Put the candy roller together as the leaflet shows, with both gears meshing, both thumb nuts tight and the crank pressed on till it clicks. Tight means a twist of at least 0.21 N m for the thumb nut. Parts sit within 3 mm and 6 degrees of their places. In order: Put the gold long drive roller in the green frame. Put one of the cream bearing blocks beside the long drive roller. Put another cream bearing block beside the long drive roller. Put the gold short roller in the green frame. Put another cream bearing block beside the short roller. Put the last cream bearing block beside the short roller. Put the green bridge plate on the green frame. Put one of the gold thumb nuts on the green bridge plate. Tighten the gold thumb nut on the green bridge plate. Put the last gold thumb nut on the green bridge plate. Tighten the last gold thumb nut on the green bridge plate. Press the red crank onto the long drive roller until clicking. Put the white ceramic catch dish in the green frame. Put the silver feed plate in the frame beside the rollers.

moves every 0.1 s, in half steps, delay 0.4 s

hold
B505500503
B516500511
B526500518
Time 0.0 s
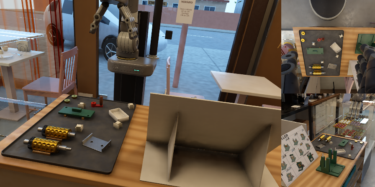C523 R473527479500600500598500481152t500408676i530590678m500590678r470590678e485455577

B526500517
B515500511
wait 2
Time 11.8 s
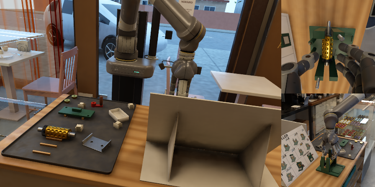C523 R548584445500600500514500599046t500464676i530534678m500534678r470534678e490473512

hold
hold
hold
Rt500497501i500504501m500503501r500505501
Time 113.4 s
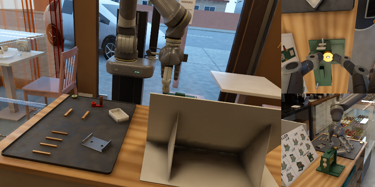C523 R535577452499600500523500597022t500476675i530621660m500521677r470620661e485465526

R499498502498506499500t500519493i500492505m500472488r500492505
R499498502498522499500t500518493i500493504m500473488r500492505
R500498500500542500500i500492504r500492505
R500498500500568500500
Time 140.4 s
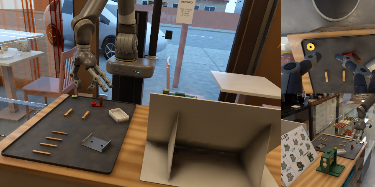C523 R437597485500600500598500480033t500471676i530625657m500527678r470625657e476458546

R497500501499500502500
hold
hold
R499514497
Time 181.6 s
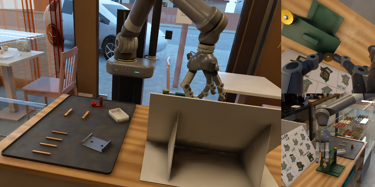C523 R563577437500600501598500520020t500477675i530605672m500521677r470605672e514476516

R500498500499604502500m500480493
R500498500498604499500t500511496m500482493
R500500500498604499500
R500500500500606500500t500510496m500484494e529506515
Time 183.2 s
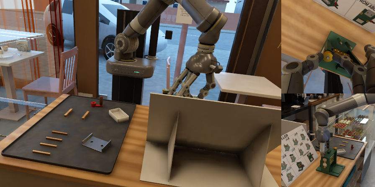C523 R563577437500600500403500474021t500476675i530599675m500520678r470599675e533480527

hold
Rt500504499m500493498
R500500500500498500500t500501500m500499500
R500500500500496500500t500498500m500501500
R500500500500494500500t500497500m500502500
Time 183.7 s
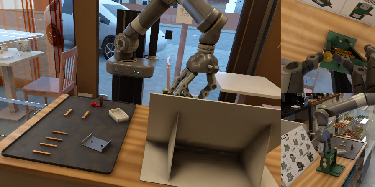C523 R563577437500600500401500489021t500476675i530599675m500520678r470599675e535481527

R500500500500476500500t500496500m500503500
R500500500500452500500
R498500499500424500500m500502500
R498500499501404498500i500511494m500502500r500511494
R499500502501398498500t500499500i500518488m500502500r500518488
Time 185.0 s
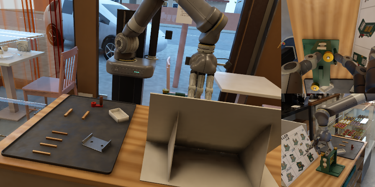C523 R563578437500600500493500400032t500471676i530613667m500527678r470614666e524477522

R497498501500396500500
R498500499500396500500
R498500499500396500500
R500500500500396500500i500506495
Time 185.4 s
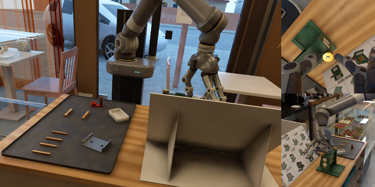C523 R563578437500600500568500426032t500471676i530613667m500527678r470621661e519476520

R500500500500396500500r500501500
R500500500502398501500i500506495
R500500500502400501500e488502491
R500500500500402500500e488502493
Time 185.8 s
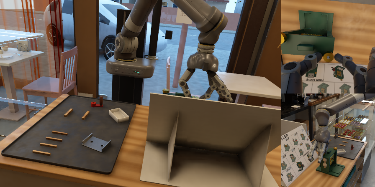C523 R563577437500600500600500498032t500471676i530614666m500527678r470624657e514475517

R499500502500402500500i500505496e484502492
R497500501500416500500
R500500500501434498500i500505496
R500500500500460500500i500505496
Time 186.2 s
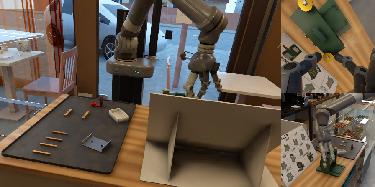C523 R562577437499600500571500570032t500471676i530615665m500527678r470625657e510476514

Ri500505496
Ri500505496
hold
R500498500t500502500m500497500
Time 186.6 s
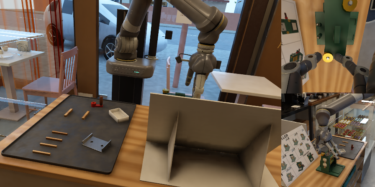C523 R562577437500600500514500599032t500471676i530619662m500527678r470625657e507476512

Rt500504500m500495500
R500500500500502500500t500504500m500495500
Rt500504500
R500500500500504500500t500504499i500501499m500493498r500499501
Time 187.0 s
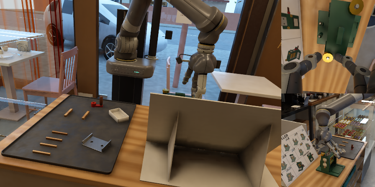C523 R562577437499600500508500600032t500471676i530623659m500527678r470625657e507476512

R500500500500520500500t500511496i500498502m500481492r500496504
R500500500500542500500t500517493i500494505m500472487r500492507
R500500500500568500500t500516494i500491507m500475489r500491507
R500498500500590500500t500517494i500491507m500474489r500492507
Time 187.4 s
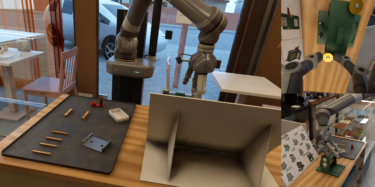C523 R562577437499600500509500600025t500474676i530623659m500523678r470625657e507476512

R500498500500600500500t500517494i500494504m500473489r500492506
R500498500500602500500i500497502r500492505
R500498500498602499500r500492505
R500498500498602499500i500501499m500474489r500494504e523498517
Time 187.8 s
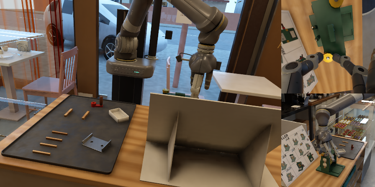C523 R562578437499600500548500588021t500476675i530613667m500521677r470616664e508476513

R498498499500602500500t500515495m500476490r500493504e525500514
R498498499500602500500
R498498499499602502500t500514495m500477491r500497502
R498498499499602502500m500478491r500497501
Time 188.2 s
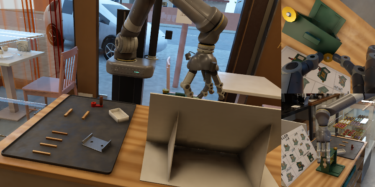C523 R563578437500600500596500527021t500476675i530606672m500521677r470607670e512476515

R498500499500594500500t500512496m500479492
R497500501500576500500i500505497m500480492r500499500
R497500501500554500500r500497501
R497500501500526500500t500511496r500496502
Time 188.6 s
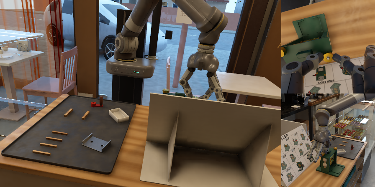C523 R563578437500600500591500459021t500476675i530603673m500521678r470601674e517476518

Rm500481493
hold
hold
R497500501500500500500t500514495i500501499m500476490r500501499
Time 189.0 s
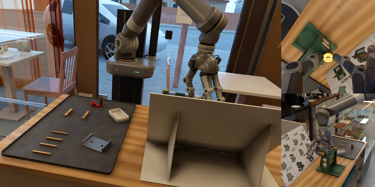C523 R563578437500600500551500414022t500476675i530606671m500521678r470598675e520476520

Rt500523490i500502499m500463481r500502499
R500500500502500501500t500527488i500501499m500458477r500501499
R500500500502504501500t500528487m500457476
R497498501500520500500r500499500
R499498502500534500500i500497502m500458477
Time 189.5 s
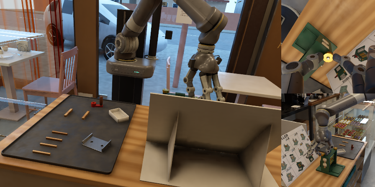C523 R563578437500600500549500413021t500476675i530607671m500521678r470595676e520476520

R499498502500540500500i500495503r500499501
R497498501500542500500
R497498501500542500500
R497500501500544500500e516504508
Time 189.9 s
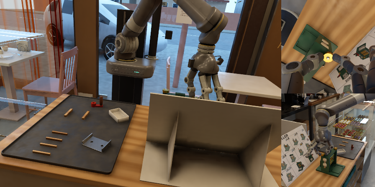C523 R563578437500600500540500408020t500477675i530608670m500520677r470596676e521476520

R499500502500542500500i500498501
R499498502502542501500
R499498502502542501500
R499498502500542500500i500498501
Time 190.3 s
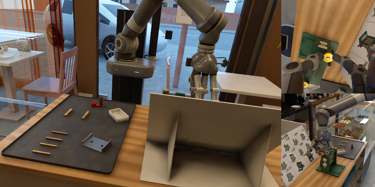C523 R563578437500600500512500401020t500477675i530604673m500520677r470595676e522476522

R499498502500542500500
R499498502500542500500
R499498502500542500500
R499498502500542500500i500498501
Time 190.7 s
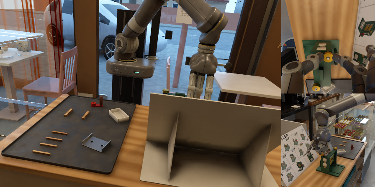C523 R563578437500600500475500403020t500477675i530602674m500520677r470595676e525477523

R499498502500542500500
R499498504500542500500
R499498504500542500500
R499498502500542500500
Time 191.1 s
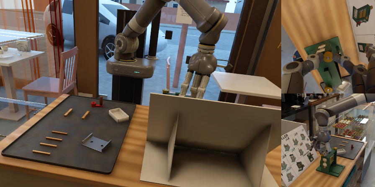C523 R563578437500600500445500416020t500477675i530601674m500520677r470595676e527478524

R499498502500542500500
R499498504500544500500
R499498504500544500500
R499498504500542500500
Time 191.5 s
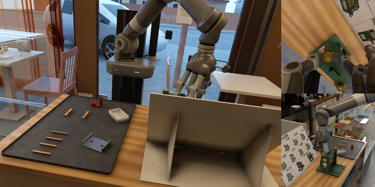C523 R563578437500600500421500439020t500477675i530599675m500520677r470595676e530478525

R500498504501542498500
R501498503501538498500e517508506
R500498504502524501500e515506506
R500498504
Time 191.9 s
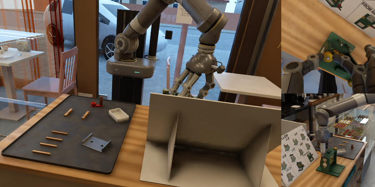C523 R563578437499600500405499468020t500477675i530599675m500520677r470595676e532479527

hold
hold
R500498504500512500500
R500498504500524500500
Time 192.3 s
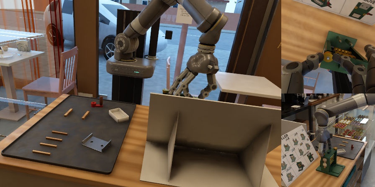C523 R563578437499600500400499491020t500477675i530599675m500520677r470595676e535481528

R500498504501528498500
R500498504501528498500
R500498504500518500500
hold
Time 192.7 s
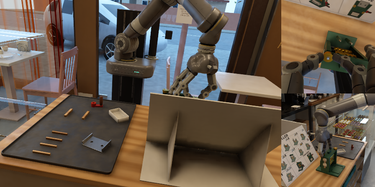C523 R563578437499600500400499498020t500477675i530599675m500520677r470595676e536481528

hold
R500498504500518500500
R500498504500534500500
R500498504501524498500
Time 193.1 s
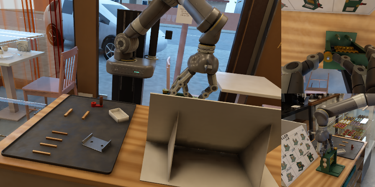C523 R563578437499600500401499513020t500477675i530599675m500520677r470595676e537481528

hold
R500498504500502500500
hold
hold
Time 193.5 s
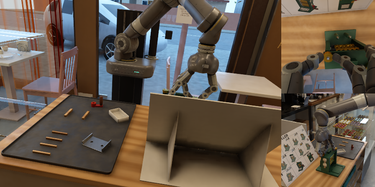C523 R563578437499600500404499528020t500477675i530599675m500520677r470595676e538482529

R499498502500500500500
hold
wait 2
R499500502500500500500
hold
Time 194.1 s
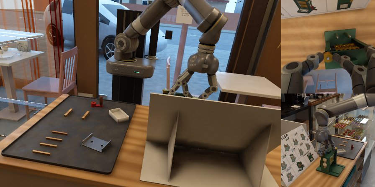C523 R563578437499600500404499529020t500477675i530599675m500520677r470595676e538482529

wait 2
Rt500526488i500499500m500459478
R501498503501502498500t500513495m500479492
R500498504501504498500t500499500i500501500m500499500
R500498504t500498500i500501500m500501500
R503494503t500498500m500502500
R501480503t500497500m500503500
R495464502t500496500i500508495m500505499r500510495
R474446507503504499500i500514491r500517491
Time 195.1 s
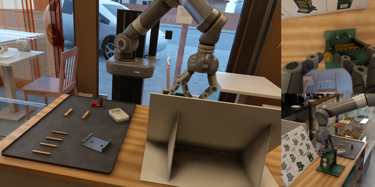C523 R563578437499600500404500529022t500476675i530599675m500521678r470595676e538482529

R449438515505512498500i500515491m500503500r500517490
R416468524510520497500i500515489r500515490
R392510532512528496500i500512490r500512491
R380530534513534494500t500499500i500509492r500511491
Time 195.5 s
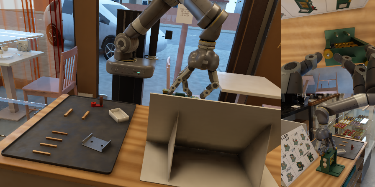C523 R562573437500600500405500530030t500472675i530601674m500525678r470597676e537481530

R378532536514538492500
R379534538514540492500i500503498
R380536536514542490500r500502498
R380536536515544488500e466494483
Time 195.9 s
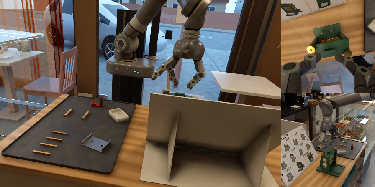C523 R546567443503600505410500544035t500470675i530619662m500528678r470617663e528473533

R380534536513544488500e467496479
R381532539511544487500e462496475
R379530538509542486500e458500469
R379532538507542486500e456504462
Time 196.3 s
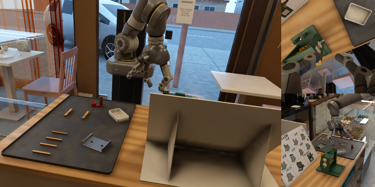C523 R519575451513598513428500569035t500470675i530625657m500528678r470624657e518469533

R381534539507540486500e455510455
R381532539505536487500e450514451
R379532538502534488500
R386538537502528490500
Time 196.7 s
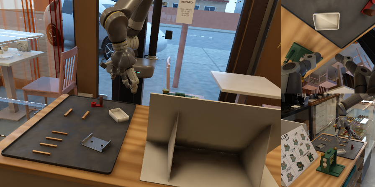C523 R493582459529595514455500589035t500470675i530625657m500528678r470625657e510468527

R403542530501522492500
R442542519501512496500
R476536508500504500500
R496522500
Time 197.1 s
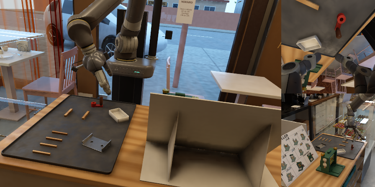C523 R466590468542590507483500599035t500470675i530625657m500528678r470625657e498471516

hold
hold
hold
R500512500
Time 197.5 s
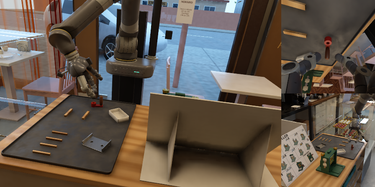C523 R452599472547588503494500600035t500470675i530625657m500528678r470625657e489477506

R500526500
R499536497
R499542497
R498538499
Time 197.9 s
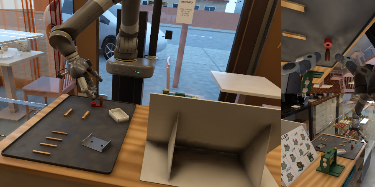C523 R452600472547588503494500600035t500470675i530625657m500528678r470625657e489477506

R500528500
R500514500
hold
hold
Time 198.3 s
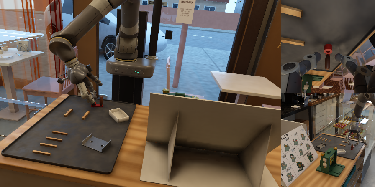C523 R452607472547588503494500600035t500470675i530625657m500528678r470625657e488482501

R500500500t500503500m500496500
Rt500511500m500489500
Rm500489500
Rt500502500m500496499
Rt500510496i500497502m500484493r500495504
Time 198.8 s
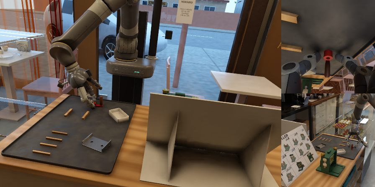C523 R452611472547588503494500600035t500470675i530625657m500528678r470625657e487484498

Rt500519492i500494505m500470486r500493506
R502498501t500515495i500493506m500478491r500492506
R502494501t500512496i500492506m500482493r500492506
R500480500i500492506r500492506
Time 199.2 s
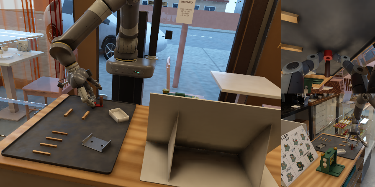C523 R452611472547588503494500600021t500476676i530625657m500521678r470625657e487484498

R500462500498496499500i500492506r500492505
R500432500490476498500i500492505r500492505
R505406498479456499500t500514495i500492505m500480492r500492505
R517404494471442498500t500517493i500493504m500476489r500492505
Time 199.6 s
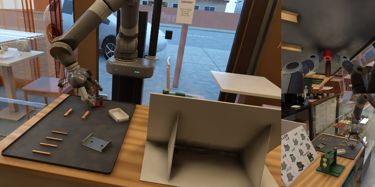C523 R452611472547588503494500600018t500477675i530617663m500518677r470616664e488484499

R532418488465434498500t500520492i500493504m500472487r500492504
R549444482459432495500t500523490i500494503m500468484r500491504
R561466480455432494500t500525489i500495503m500464481r500493503
R565484479451430494500t500527487i500496502m500460478
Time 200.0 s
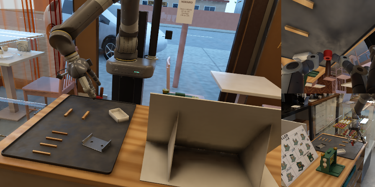C523 R452596472546589503477509597018t500477675i530607670m500518677r470607670e487474510

R566496478447428493500i500497501
R563504479443430492500r500499501
R559506479441432493500i500498501
R556504482441436493500
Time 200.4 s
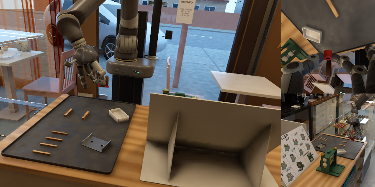C523 R463583468547588500433536565017t500478675i530600674m500518677r470596675e485464526

R553504483441440491500
R554506482441442491500
R554508480442444489500e496510475
R559508479442448489500
